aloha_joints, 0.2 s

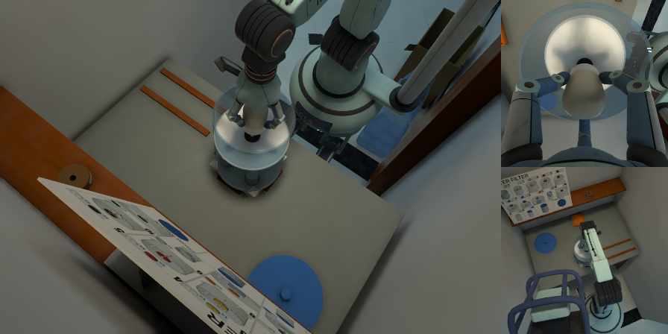R joints 7 -10 107 2 71 -163, 346 -37 250, 0 0 -100, -91 40 0, 49, tips 0 -32 146, 28 17 146, -28 17 146. Torso joints 155. Base. Camera 713 192 916, -36 -22 -91, -62 79 6
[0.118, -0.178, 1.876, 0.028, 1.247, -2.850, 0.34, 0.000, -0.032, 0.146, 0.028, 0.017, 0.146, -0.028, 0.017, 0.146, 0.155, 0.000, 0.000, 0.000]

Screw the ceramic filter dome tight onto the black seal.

[0.116, -0.168, 1.908, 0.021, 1.203, -2.845, 0.24, 0.000, -0.014, 0.139, 0.006, 0.003, 0.136, -0.006, 0.004, 0.136, 0.155, 0.000, 0.000, 0.000]
